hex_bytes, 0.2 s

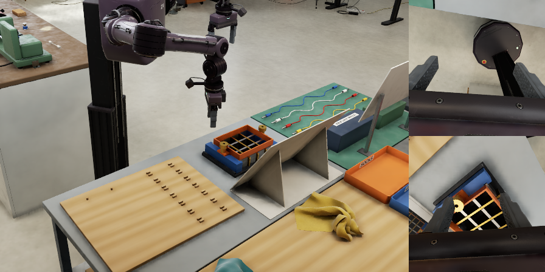R 64 787 1411, 1 100 0, -12 0 99, 66. L 97 583 1670, 0 100 1, -71 1 -70, 110. Base. Camera 962, 2 52 85, 100 -5 0

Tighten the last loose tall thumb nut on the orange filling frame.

81681D7F38017FF7C8668800800800800800800000800800800
